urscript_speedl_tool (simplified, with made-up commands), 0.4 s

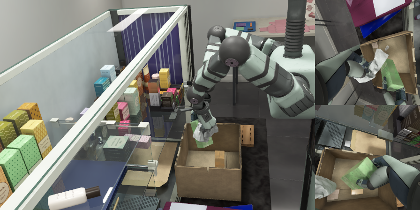R 110 796 1263, 13 87 -48, -61 45 65, 38, tips 14 15 104, 18 66 105, 4 66 105, -10 65 102. L 114 722 1148, -6 67 74, -53 -65 54, 0, tips 8 -38 103, 18 -39 105, 3 -45 108, -10 -38 102. Base. Camera 1093, -5 46 88, 99 11 0

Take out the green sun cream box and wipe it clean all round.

right: speedl(in_tool([0.015, 0.009, -0.109, 0.64, 0.48, 0.72]), a=5)
right: rq_move(180)
right: set_thumb([0.000, 0.000, 0.000])
right: set_index([0.000, 0.000, 0.000])
right: set_middle([0.000, 0.000, 0.000])
right: set_ring([0.000, 0.000, 0.000])
left: speedl(in_tool([-0.106, 0.081, 0.079, -0.11, 0.56, 0.16]), a=5)
left: rq_move(255)
left: set_thumb([0.000, 0.000, 0.000])
left: set_index([0.000, 0.000, 0.000])
left: set_middle([0.000, 0.000, 0.000])
left: set_ring([0.000, 0.000, 0.000])
set_base([0.000, 0.000, 0.000])
